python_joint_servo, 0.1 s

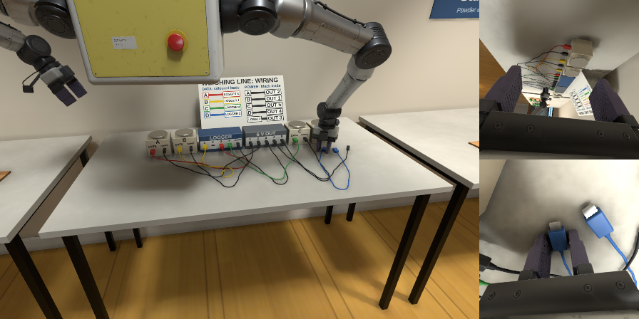R joints 53 69 -106 80 83 -38 45, 367 -543 753, 0 0 -100, -47 -88 0, 28. L joints 39 111 -76 139 104 -38 -66, 223 384 1029, 8 -46 -88, 99 17 0, 94. Torso joints 431. Base. Camera -706 -210 1270, 88 3 -47, 2 -100 -2
right.servo_j([0.933, 1.196, -1.854, 1.394, 1.441, -0.670, 0.787])
right.gripper.move(0.028)
left.servo_j([0.676, 1.935, -1.327, 2.434, 1.823, -0.669, -1.154])
left.gripper.move(0.094)
torso.move(0.431)
base.move(0.000, 0.000, 0.000)

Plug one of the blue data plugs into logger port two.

right.gripper.move(0.000)
